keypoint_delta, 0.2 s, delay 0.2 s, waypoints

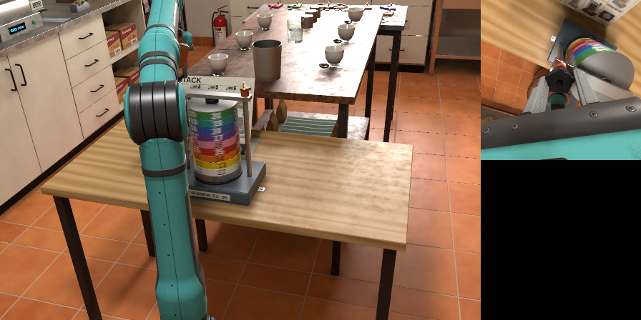R -222 501 1417, 0 100 0, 94 0 35, 41. Base. Camera 876, -3 49 87, 100 6 0

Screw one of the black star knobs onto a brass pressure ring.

R500500500488500496512500505 B500500499
